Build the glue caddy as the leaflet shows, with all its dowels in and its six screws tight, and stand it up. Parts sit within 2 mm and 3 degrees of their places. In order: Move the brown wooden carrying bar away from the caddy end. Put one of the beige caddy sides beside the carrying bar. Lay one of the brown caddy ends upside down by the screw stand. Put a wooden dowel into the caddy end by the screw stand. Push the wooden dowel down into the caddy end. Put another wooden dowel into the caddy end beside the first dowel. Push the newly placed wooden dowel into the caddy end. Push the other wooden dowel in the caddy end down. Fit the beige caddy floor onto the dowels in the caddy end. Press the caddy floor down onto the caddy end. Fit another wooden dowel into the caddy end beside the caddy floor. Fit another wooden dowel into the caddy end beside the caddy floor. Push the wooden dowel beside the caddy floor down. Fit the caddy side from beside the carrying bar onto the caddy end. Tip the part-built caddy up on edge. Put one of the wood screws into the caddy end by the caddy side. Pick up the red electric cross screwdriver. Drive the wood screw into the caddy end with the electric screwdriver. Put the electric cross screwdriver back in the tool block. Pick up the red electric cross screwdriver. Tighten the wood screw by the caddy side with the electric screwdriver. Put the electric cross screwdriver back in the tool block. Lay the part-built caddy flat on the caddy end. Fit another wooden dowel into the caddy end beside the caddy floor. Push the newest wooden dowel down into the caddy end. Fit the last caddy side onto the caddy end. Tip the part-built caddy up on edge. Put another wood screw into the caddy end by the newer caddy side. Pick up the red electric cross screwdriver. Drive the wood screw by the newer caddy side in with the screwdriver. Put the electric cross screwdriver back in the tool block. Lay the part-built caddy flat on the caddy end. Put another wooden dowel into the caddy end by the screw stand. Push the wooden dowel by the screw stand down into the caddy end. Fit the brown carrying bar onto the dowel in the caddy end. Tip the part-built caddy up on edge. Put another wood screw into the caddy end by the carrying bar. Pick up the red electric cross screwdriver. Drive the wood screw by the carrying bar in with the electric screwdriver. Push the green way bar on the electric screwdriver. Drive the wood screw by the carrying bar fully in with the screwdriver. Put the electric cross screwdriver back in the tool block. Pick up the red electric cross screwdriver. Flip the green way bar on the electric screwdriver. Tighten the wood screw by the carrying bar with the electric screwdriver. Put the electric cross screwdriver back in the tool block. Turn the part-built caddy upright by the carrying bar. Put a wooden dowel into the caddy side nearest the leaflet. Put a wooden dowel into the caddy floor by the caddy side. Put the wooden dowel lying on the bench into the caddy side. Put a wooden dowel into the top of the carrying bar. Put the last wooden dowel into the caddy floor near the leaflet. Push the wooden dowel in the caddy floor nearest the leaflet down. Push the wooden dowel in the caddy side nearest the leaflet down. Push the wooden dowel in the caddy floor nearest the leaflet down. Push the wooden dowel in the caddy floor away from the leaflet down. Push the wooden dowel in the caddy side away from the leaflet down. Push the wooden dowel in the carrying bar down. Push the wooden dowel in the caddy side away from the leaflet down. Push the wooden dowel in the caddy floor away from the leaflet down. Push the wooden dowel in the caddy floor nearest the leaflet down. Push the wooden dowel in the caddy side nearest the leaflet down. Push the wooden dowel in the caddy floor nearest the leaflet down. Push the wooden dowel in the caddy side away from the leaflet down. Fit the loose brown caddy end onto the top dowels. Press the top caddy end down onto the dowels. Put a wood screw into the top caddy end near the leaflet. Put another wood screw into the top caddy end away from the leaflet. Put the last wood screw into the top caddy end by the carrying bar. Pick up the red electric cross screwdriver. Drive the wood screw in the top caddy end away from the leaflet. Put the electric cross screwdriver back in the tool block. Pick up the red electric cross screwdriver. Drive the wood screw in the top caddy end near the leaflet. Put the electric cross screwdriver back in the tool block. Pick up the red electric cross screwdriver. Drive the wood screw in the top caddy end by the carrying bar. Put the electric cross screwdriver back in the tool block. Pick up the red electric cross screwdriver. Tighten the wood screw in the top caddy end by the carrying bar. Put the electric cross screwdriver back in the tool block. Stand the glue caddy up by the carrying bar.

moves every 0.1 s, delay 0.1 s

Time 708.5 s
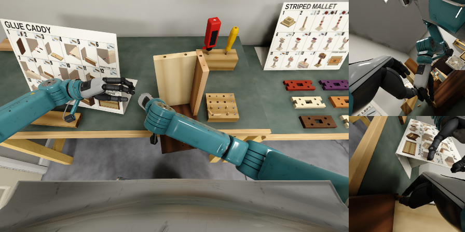C562 R484628333532581550420495559000t517537625i516555627m506544568e555600269 L461604326582556511443582501044t515482625i521424626m504424626e383575262 E500562

hold
hold
R501500500
R502500499
hold
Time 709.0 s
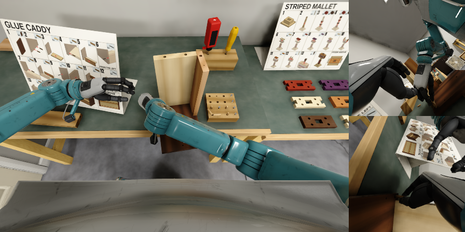C562 R484628332532581550420495559000t516537625i516555627m506544568e555600269 L461604326582556511443582501044t515482625i521424626m504424626e383575262 E500562

hold
hold
hold
hold
